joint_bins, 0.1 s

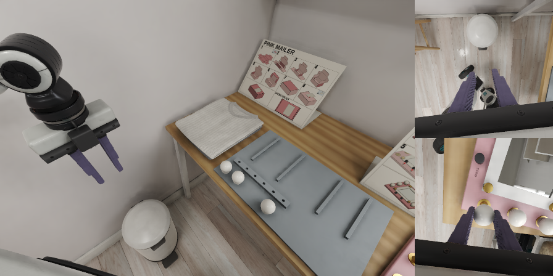R joints 48 127 -97 103 -69 46 -87, 91 -640 91, 0 0 -100, 79 -61 0, 41. L joints 102 77 -93 133 98 -94 -64, 319 303 224, 0 0 -100, 86 -51 0, 36. Torso joints 376. Base. Camera 148 19 585, 67 16 -73, 23 -97 0

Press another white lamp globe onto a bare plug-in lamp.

128 126 126 127 127 126 128 61 128 128 128 128 128 128 128 71 128 128 128 128
